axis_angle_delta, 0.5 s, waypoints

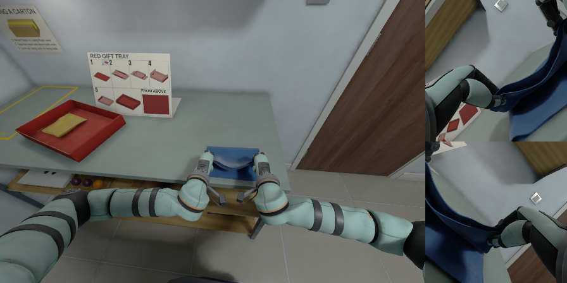R 542 -81 832, 66 5 -75, 75 4 66, 0, tips 12 33 106, 19 41 105, 3 42 106. L 525 77 838, 66 -3 -75, -75 4 -66, 0, tips 13 -30 106, 14 -43 105, 4 -41 107. Base. Head 8 36. Camera 178 12 1311, 67 11 -73, 14 -99 -3

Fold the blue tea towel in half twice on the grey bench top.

right position: -0.3 0.0 -0.4; rotation: 0.10 -1.00 0.01 0.7; thumb: 0.3 2.4 -1.0; index: -0.3 -1.3 -0.6; middle: 0.1 -0.7 -0.4
left position: -0.3 0.0 -0.4; rotation: 0.20 -0.98 -0.01 0.8; thumb: 0.2 -2.4 -0.9; index: 0.2 1.2 -0.6; middle: -0.1 0.9 -0.6
base: 0.0 0.0 0.0
